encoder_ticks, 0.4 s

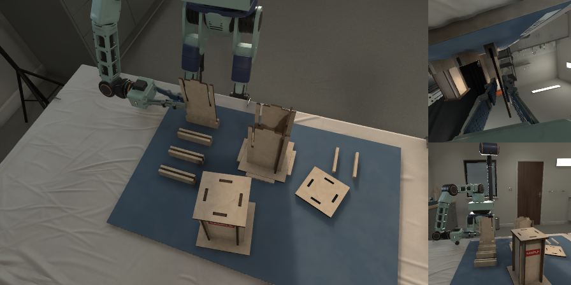R joints 27 87 0 75 63 98 17, 474 49 105, -1 100 0, -100 -1 0, 17. Torso joints 387. Base. Camera 1000 425 838, -47 -25 -85, -35 93 -8
2360,3037,2050,2897,2764,3166,2238,17,387,0,0,2048

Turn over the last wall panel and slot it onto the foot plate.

2359,3041,2052,2891,2760,3170,2233,1,387,0,0,2048
